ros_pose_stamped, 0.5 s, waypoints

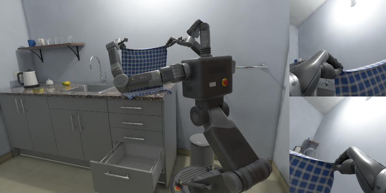R 552 -57 1313, 73 42 -53, 59 0 81, 0, tips 15 41 125, 20 53 126, 4 48 126, -12 47 122, -28 49 109. L 553 357 1315, 60 -67 -44, -59 0 -81, 0, tips 15 -41 124, 26 -48 125, 5 -48 126, -13 -47 122, -28 -49 109. Camera -811 829 1250, 88 -41 -24, -43 -90 -6
right_pose: {position: {x: 0.5516, y: -0.0566, z: 1.3134}, orientation: {x: 0.546, y: 0.685, z: 0.449, w: 0.177}}
right_gripper: {position: 0.0000}
right_thumb: {thumb_x: 0.0152, thumb_y: 0.0413, thumb_z: 0.1254}
right_index: {index_x: 0.0202, index_y: 0.0531, index_z: 0.1264}
right_middle: {middle_x: 0.0041, middle_y: 0.0478, middle_z: 0.1257}
right_ring: {ring_x: -0.0124, ring_y: 0.0472, ring_z: 0.1220}
right_little: {little_x: -0.0279, little_y: 0.0489, little_z: 0.1092}
left_pose: {position: {x: 0.5527, y: 0.3574, z: 1.3148}, orientation: {x: -0.475, y: 0.704, z: -0.523, w: 0.073}}
left_gripper: {position: 0.0000}
left_thumb: {thumb_x: 0.0152, thumb_y: -0.0413, thumb_z: 0.1243}
left_index: {index_x: 0.0257, index_y: -0.0478, index_z: 0.1250}
left_middle: {middle_x: 0.0050, middle_y: -0.0479, middle_z: 0.1261}
left_ring: {ring_x: -0.0127, ring_y: -0.0469, ring_z: 0.1220}
left_little: {little_x: -0.0280, little_y: -0.0488, little_z: 0.1095}

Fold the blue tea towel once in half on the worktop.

right_pose: {position: {x: 0.5231, y: -0.0569, z: 1.4392}, orientation: {x: 0.527, y: 0.675, z: 0.474, w: 0.205}}
right_thumb: {thumb_x: 0.0176, thumb_y: 0.0662, thumb_z: 0.1150}
right_index: {index_x: 0.0195, index_y: 0.0378, index_z: 0.1200}
right_middle: {middle_x: 0.0045, middle_y: 0.0411, middle_z: 0.1222}
right_little: {little_x: -0.0275, little_y: 0.0494, little_z: 0.1091}
left_pose: {position: {x: 0.5241, y: 0.3573, z: 1.4414}, orientation: {x: -0.454, y: 0.698, z: -0.545, w: 0.104}}
left_gripper: {position: 0.0003}
left_thumb: {thumb_x: 0.0176, thumb_y: -0.0635, thumb_z: 0.1147}
left_index: {index_x: 0.0200, index_y: -0.0376, index_z: 0.1198}
left_middle: {middle_x: 0.0049, middle_y: -0.0406, middle_z: 0.1218}
left_ring: {ring_x: -0.0127, ring_y: -0.0472, ring_z: 0.1220}
left_little: {little_x: -0.0279, little_y: -0.0493, little_z: 0.1095}
